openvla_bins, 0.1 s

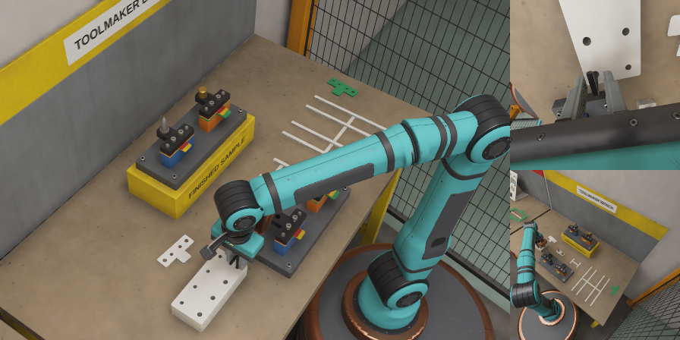R -42 209 1425, -3 61 79, -84 -45 31, 24. Camera 1292, 7 -65 -76

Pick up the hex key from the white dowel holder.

127 131 132 128 128 128 55
